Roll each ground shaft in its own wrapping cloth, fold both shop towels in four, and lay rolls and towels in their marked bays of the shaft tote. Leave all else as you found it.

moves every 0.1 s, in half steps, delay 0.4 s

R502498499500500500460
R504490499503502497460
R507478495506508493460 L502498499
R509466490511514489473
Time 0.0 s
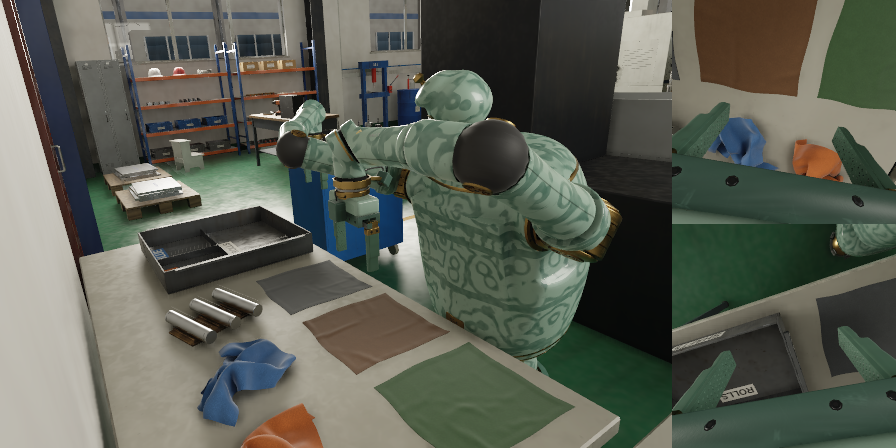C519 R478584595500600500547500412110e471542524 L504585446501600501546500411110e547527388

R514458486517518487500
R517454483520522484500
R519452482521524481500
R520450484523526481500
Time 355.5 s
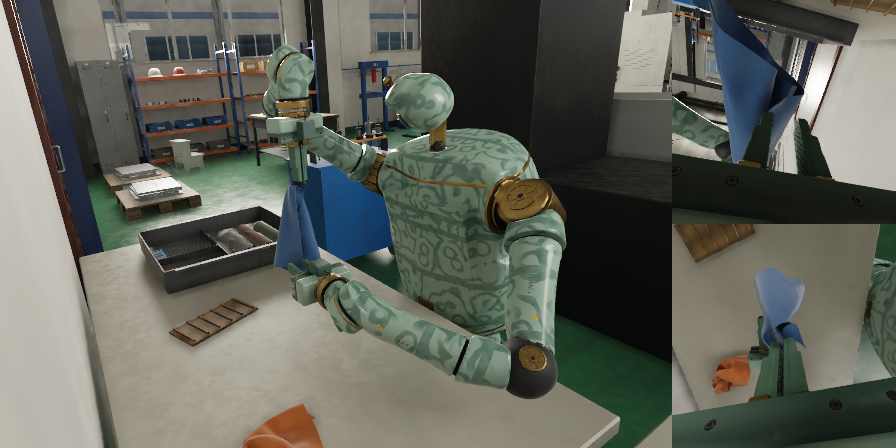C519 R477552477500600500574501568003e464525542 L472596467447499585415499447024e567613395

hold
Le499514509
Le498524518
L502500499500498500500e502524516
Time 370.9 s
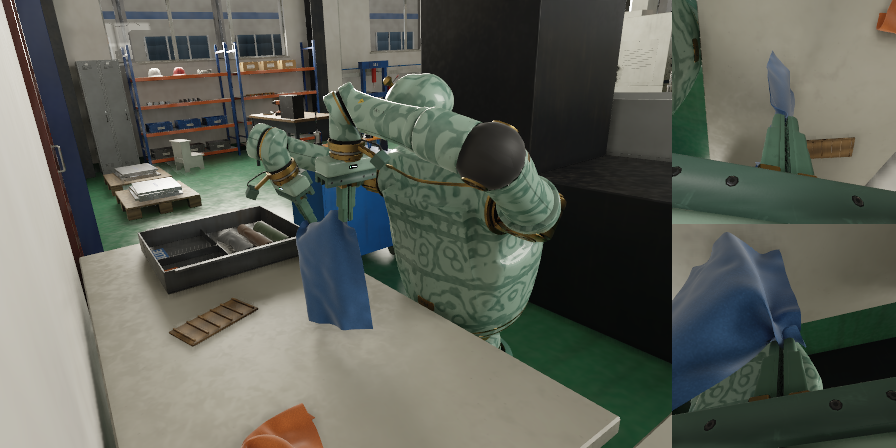C519 R480583499536591523446500584002e452545558 L500569460494599511415501448002e552529401

hold
hold
hold
hold
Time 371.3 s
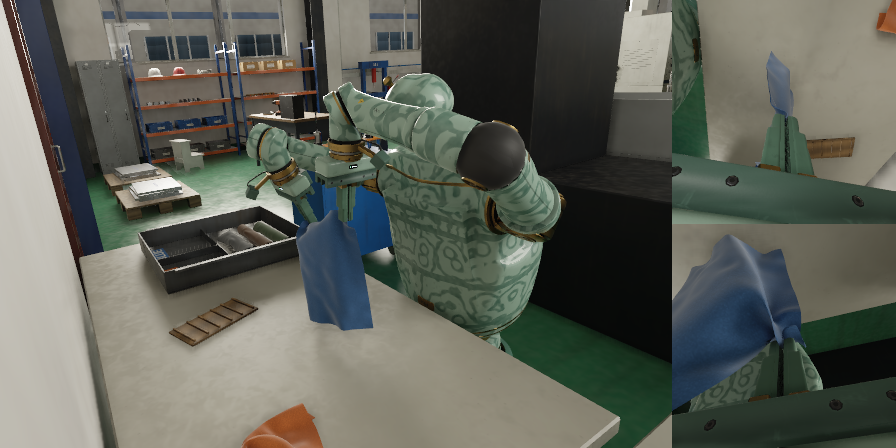C519 R480583499536591523446500584002e452545558 L500569460494599511415501448002e552529401

R500500500
R497502497 L497504497
R492508495498500501500 L491510493
R485514489 L485516489
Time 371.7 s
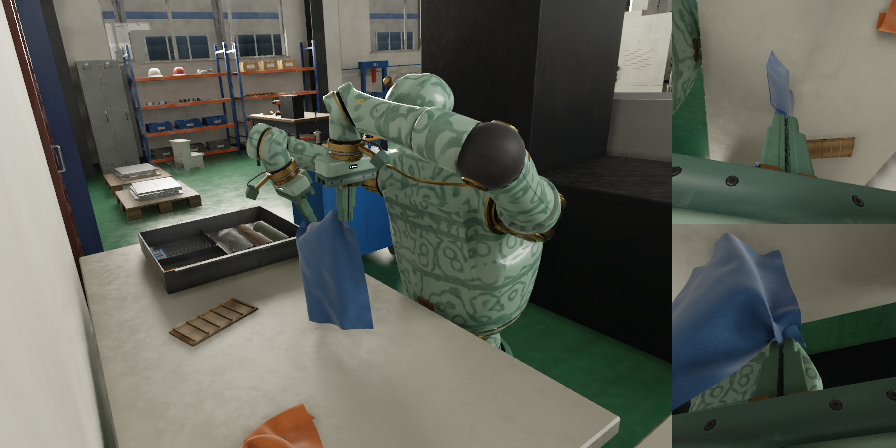C519 R480583499536591523446500584002e452545558 L500569460494599511415501448002e552529401

R482518486497500503500 L480518486
R479520484 L476520483
R478522483497500503500 L476522481
R476522481497500503500 L474524482501498502500
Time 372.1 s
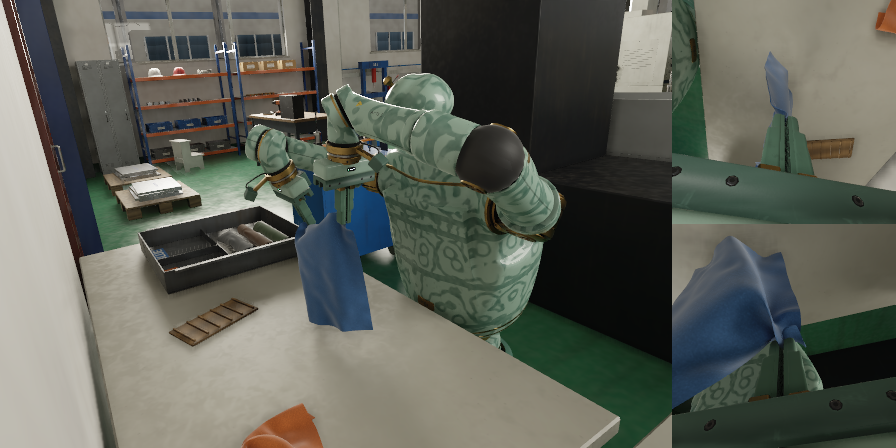C519 R479584498535591522446500584002e452546558 L499570459494599511415501448002e551530401

R478522481498500505500 L474526482
R478522483498500505500 L475524480499500503500
R478524483496500506500 L475526480
R476524483496500506500 L475526480497500503500
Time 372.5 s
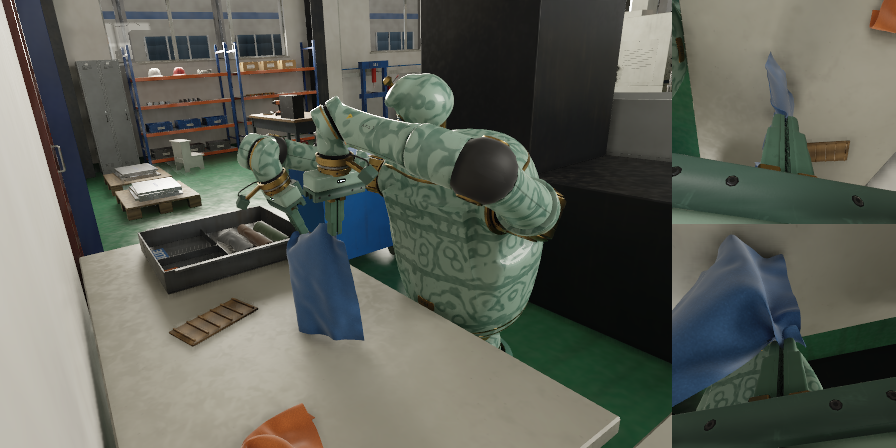C519 R474589495534592521446501584002e452547556 L494575455494599512415501448002e549534400

R476524481496500506500 L476526481
R478524481496500506500 L476524481497500503500
R478524481496498506500 L475524480
R476524481496500506500 L475524480500500504500
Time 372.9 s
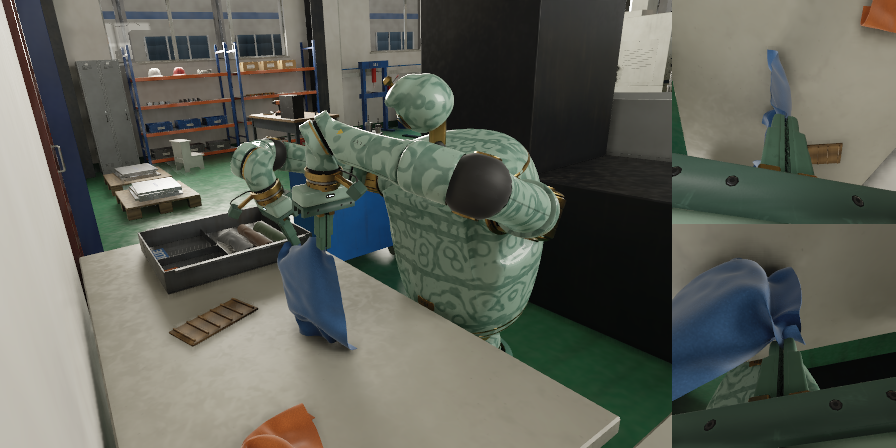C519 R469594491531593519446500584002e451549553 L488581451493599511415500447002e547539399

R478524481496500506500 L476526481500500504500
R478524483496500506500 L476526481497500503500
R478524483496500506500 L475526480497500503500
R478522483496500506500 L475524480497500503500
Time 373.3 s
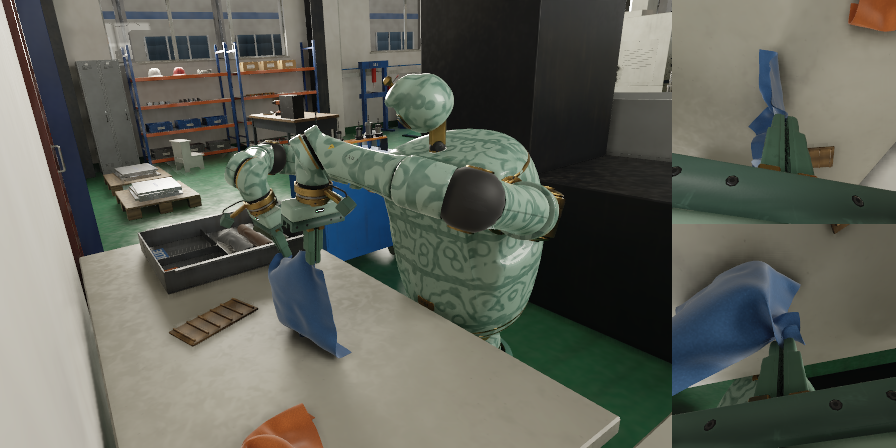C519 R464599487527595517446501584002e451551551 L482586447492599510415498447002e545544398

R478524481498500505500 L475524480
R478524481496500506500 L475524480499500503500
R476524481496500506500 L473524480498500505500
R476520481496500506500 L473524480
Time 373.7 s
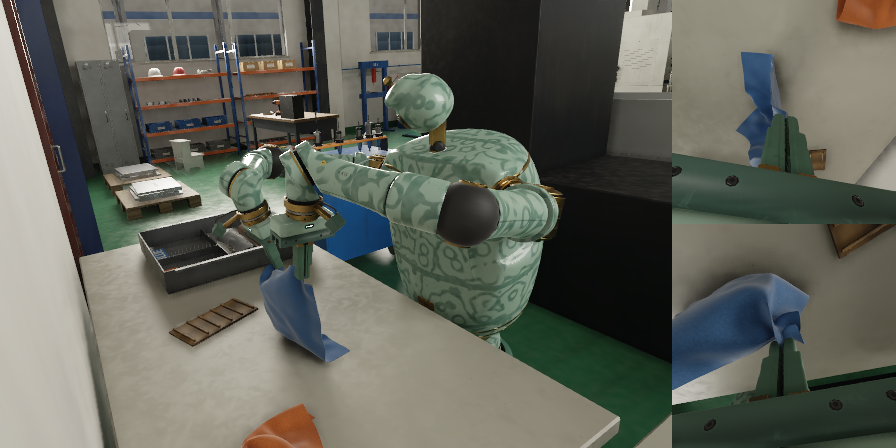C519 R459604483524596514446501584002e451553548 L477592442489599509415495447002e543549398

R476522481496500506500 L473522480497500503500
R476522481496500506500 L475522480
R476522481496500506500 L475522480497500503500
R476520481496500506500 L475522480498500505500
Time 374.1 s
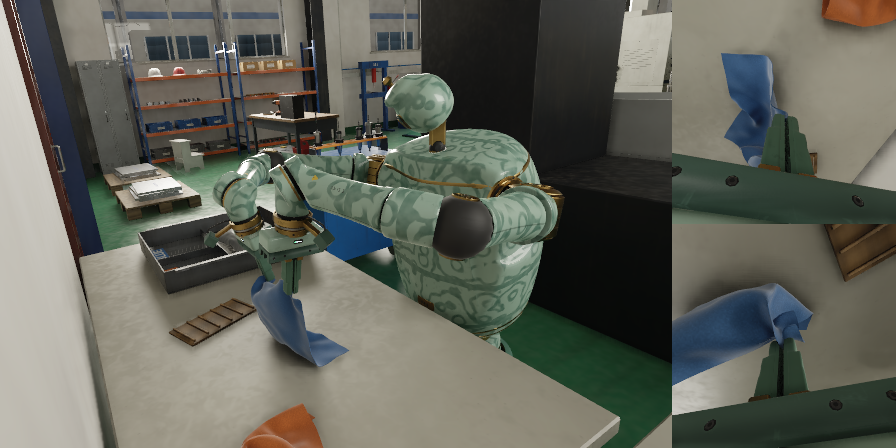C519 R454610479520597512446501584002e451556545 L471597438487599508415493447002e541553398

R477522479497500508500 L473522480
R475520480497500508500 L473524480499500503500
R475520480496500506500 L473524480499500503500
R476520481496500506500 L475522480498500505500
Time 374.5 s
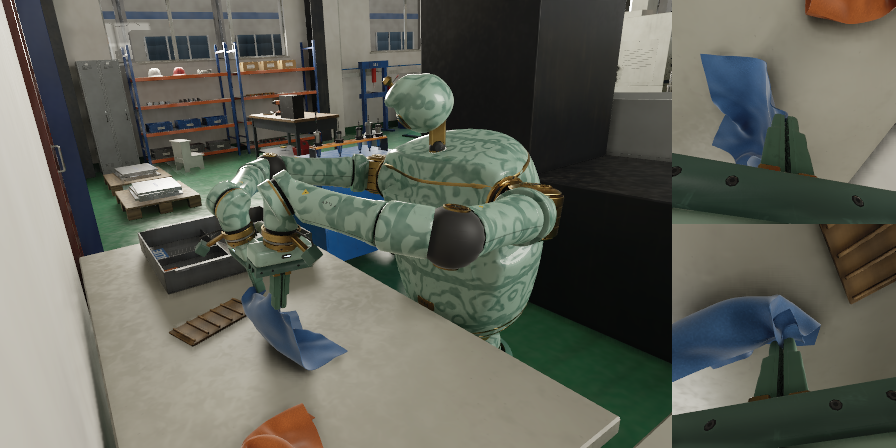C519 R449614475516598510446501584002e451558542 L465602434486599506415491447002e539557399

R476522481496500506500 L475520480
R479518484496500506500 L476518483
R482514486496500506500 L479516484499500503500
R487510488 L484510487497500503500
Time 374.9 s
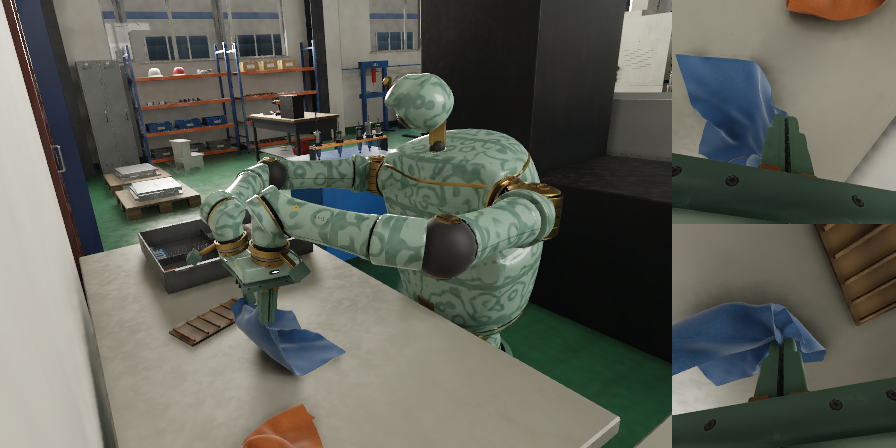C519 R443619471512599507446500584002e452561538 L459607429484599506416489448002e536562400

R492506490 L490508491
R496502495
R498500501499500503500
hold
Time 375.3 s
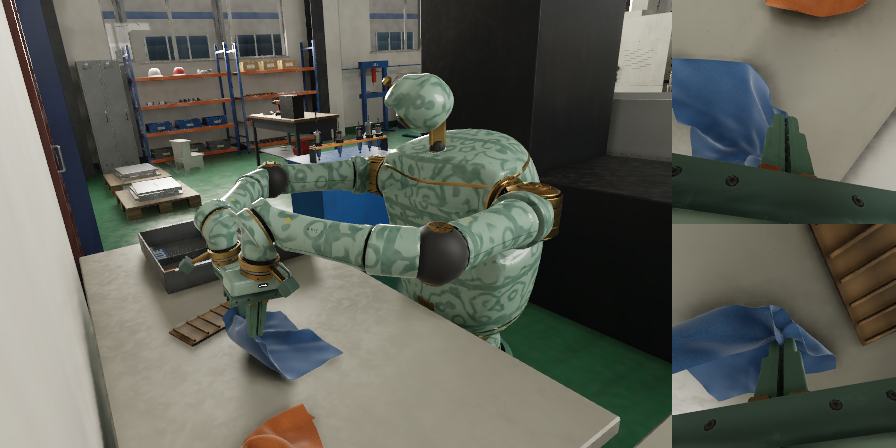C519 R438623467509600505446500584002e452563535 L455611426482598505416487448002e534565402

hold
hold
hold
hold
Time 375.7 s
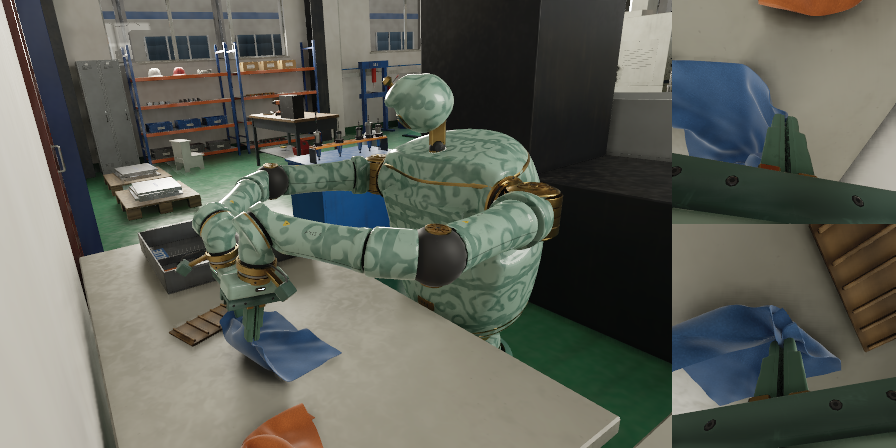C519 R437624466507600504446500584002e453564534 L454612425482598504416486448002e534566403

R503498501500498500500 L506498504
R505498502 L512498508498498501500
L518498512
R506498504 L523500515498500501500
R506498504500498500500 L525502516496500501500
R507500506 L529502519497498503500
R507500506 L529500519497498503500
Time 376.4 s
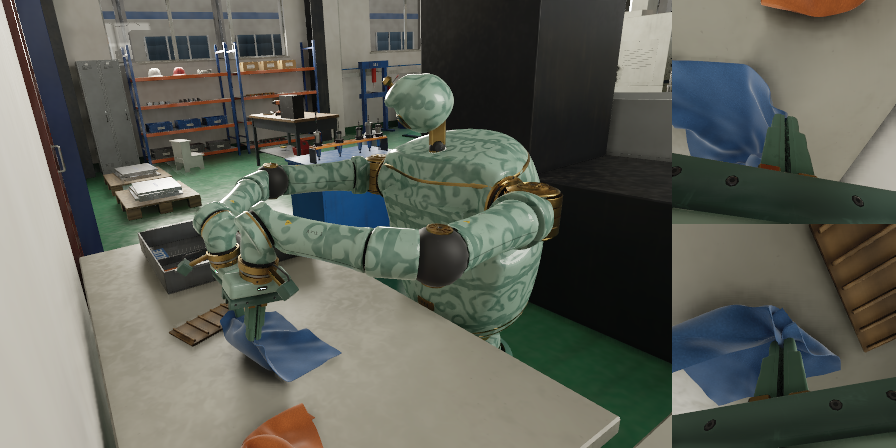C519 R438624466507600504446500584002e452564534 L455612426481598503416486447002e534566402

R507500506501498497500 L529500519498498501500
R507498506 L527502520498498501500
R509500507500498500500 L526504518496498501500
R509500507 L526504518
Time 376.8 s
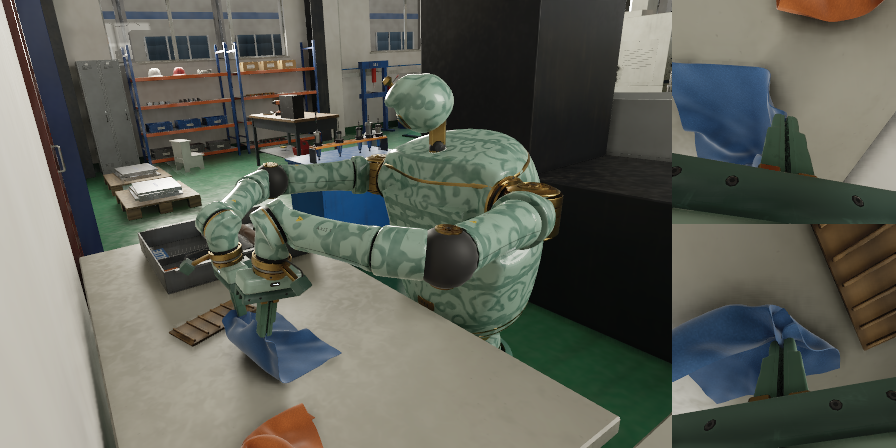C519 R439624467507600505445500583002e452564535 L460612429480598501417483447002e537565399

R509500507500498500500 L526502518496498501500
R508500505 L526504518496498501500
R509502507500498500500 L526506518494498502500
R510502509500498500500 L526508518495498504500
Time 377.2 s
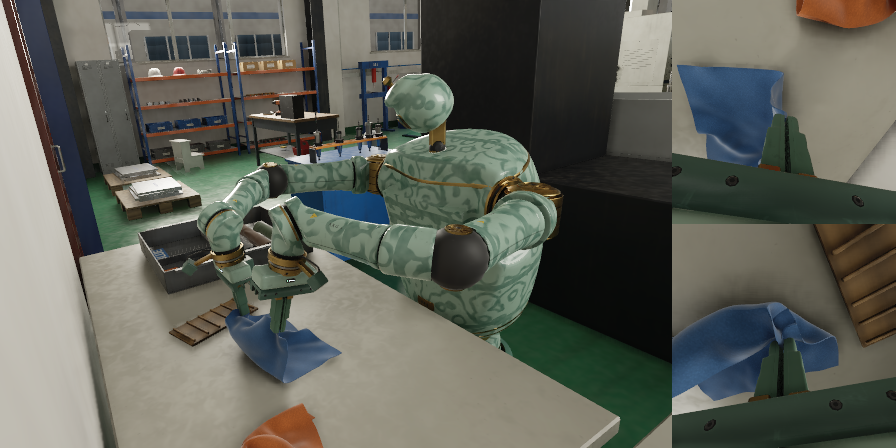C519 R440624468508600505444500583002e452564537 L465613433478598499418481446002e540565397

R512504508500496500500 L524508519495498504500
R512504508 L524510519495496504500
R512506508 L526512518494496502500
R511506511500498500500 L524514519493498503500
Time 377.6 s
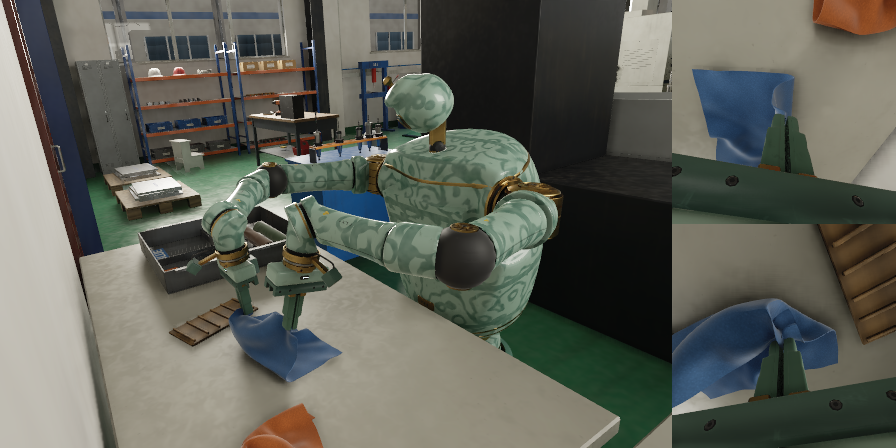C519 R442624470508600505443500582002e451564538 L470614436477597495419478446002e542564395

R511506511 L524514519493498505500
R511508511500498500500 L522514517495498504500
R512508508500496500500 L524516517495496504500
R512508508 L522518517494496502500
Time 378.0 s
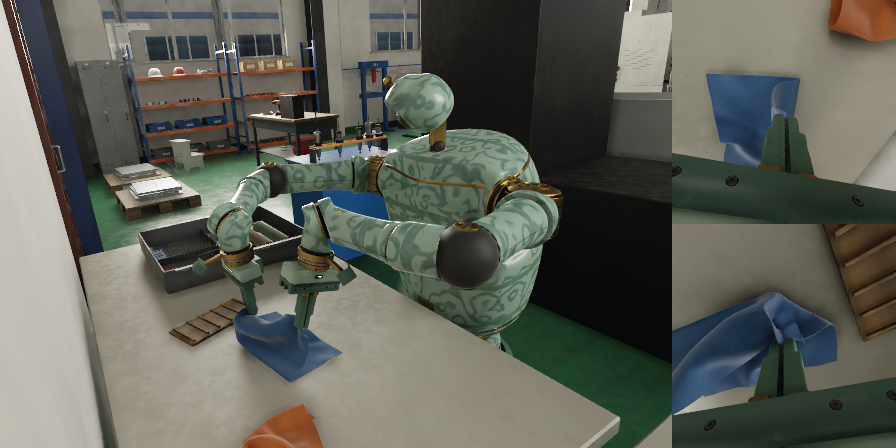C519 R444626471508600505442500581002e451564540 L476617440474596491421474444002e543563394

R512508508 L521518516495498504500
R512508508500498500500 L520518514495498504500
R511510506 L520518512493498505500
R511510506500498500500 L518520512493496503500
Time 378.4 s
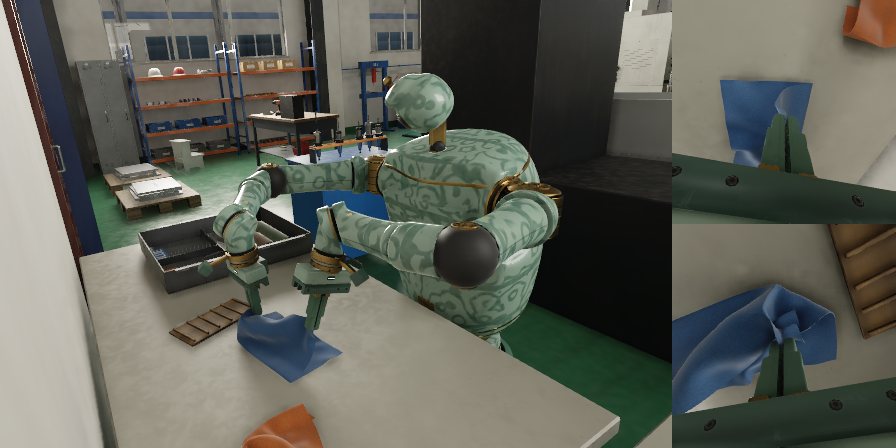C519 R446627473508600505440500580002e450565543 L480620443472595487423469444002e542563395

R510510509 L518520514493496503500
R510512509500498500500 L518522512493498505500
R510512509 L517522511493498505500
R511512506500498500500 L515526511493496505500
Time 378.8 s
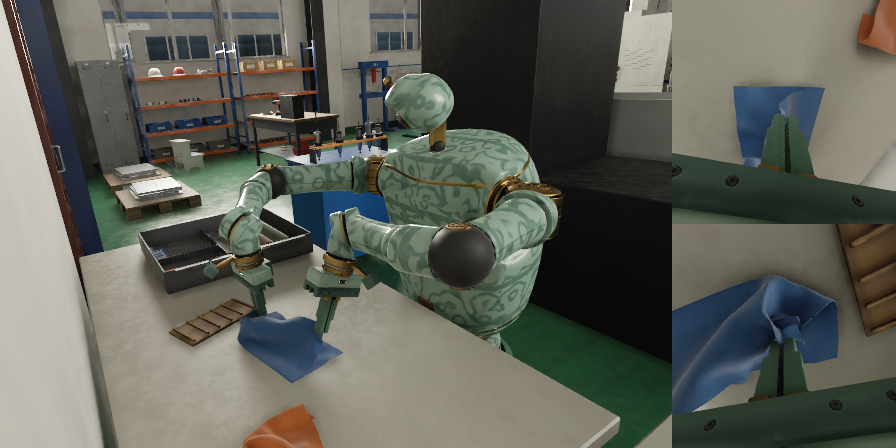C519 R448629475507600505439500579002e450567544 L484624446469593482425464444002e541564396

R509512507 L513526512493496505500
R509512507500498500500 L514522509493498505500
R508510505 L513518506495498504500
R508508503 L508514505496498501500
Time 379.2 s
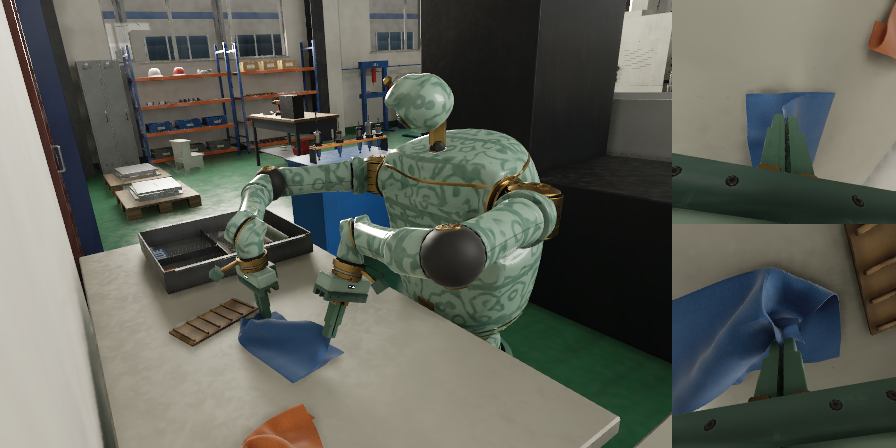C519 R450632476507600506438500579002e450568546 L488629449467591477427459445002e539565398

R505506502 L506512504496500501500
L503506503
hold
hold
